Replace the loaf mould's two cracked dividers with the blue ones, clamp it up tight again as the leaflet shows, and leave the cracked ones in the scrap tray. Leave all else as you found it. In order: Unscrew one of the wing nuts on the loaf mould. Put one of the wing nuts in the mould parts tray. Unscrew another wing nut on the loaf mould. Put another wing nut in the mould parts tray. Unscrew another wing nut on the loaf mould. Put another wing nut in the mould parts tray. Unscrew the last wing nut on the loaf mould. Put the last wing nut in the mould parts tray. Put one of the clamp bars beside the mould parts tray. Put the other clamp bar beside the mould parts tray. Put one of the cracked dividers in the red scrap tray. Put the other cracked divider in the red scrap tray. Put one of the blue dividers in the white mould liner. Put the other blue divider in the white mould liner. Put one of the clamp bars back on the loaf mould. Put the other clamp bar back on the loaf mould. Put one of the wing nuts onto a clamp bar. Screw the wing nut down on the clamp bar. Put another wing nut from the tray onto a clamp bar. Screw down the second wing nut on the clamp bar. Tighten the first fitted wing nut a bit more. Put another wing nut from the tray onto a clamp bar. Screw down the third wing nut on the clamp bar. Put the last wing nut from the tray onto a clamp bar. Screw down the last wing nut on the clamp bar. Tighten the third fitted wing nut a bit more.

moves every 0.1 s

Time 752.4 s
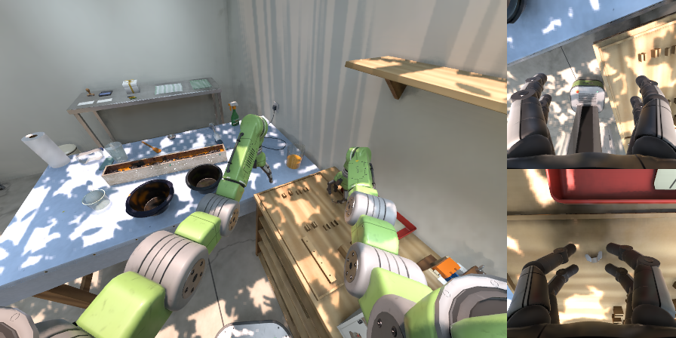C543 R603673383498600500542501409044t519470647i518530647m482530647r482470647e574600312 L496637380499600499600501505126t518574647i518426647m482426647r482574647e473601311

R502504499501482499500
R500506499500486499500
R499507499500491500500
R498508498
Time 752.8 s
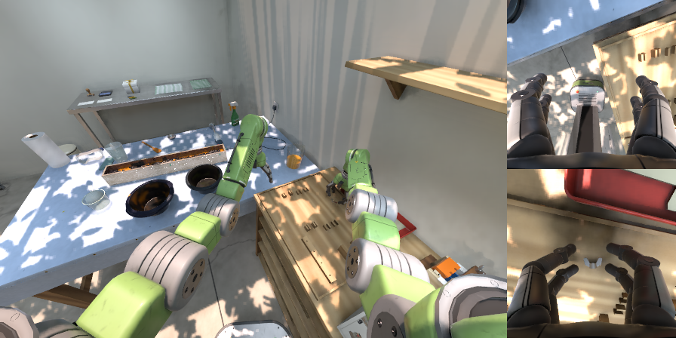C543 R604676384499600500560501420044t519470647i518530647m482530647r482470647e574599313 L496637380499600499600501505126t518574647i518426647m482426647r482574647e473601311

R499507497
R499503498
hold
R498499497
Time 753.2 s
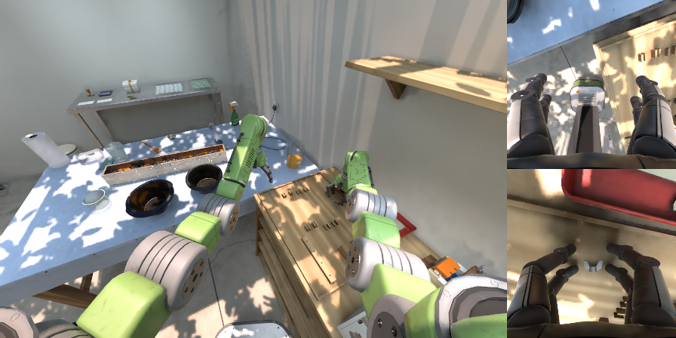C543 R604678384499600500560501420044t519470647i518530647m482530647r482470647e575599313 L496637380499600499600501505126t518574647i518426647m482426647r482574647e473601311

hold
hold
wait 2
R499497498
R499495497
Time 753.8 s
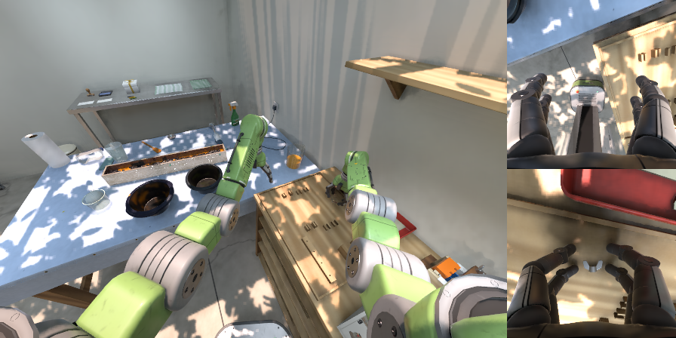C543 R604678384499600500560501420044t519470647i518530647m482530647r482470647e575599313 L496637380499600499600501505126t518574647i518426647m482426647r482574647e473601311

hold
hold
hold
R498500497
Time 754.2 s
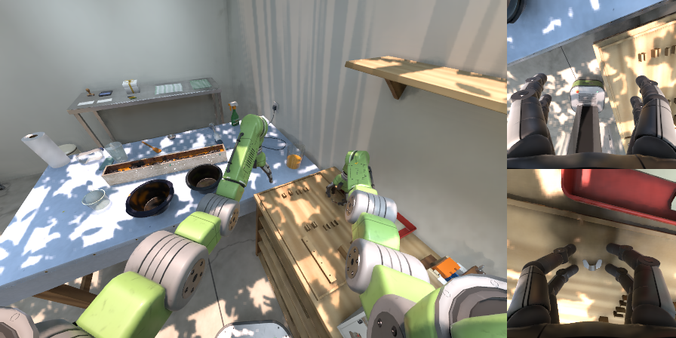C543 R604677384499600500560501420044t519470647i518530647m482530647r482470647e575599313 L496637380499600499600501505126t518574647i518426647m482426647r482574647e473601311

R497502497
R497502497
R497501497
R498500497
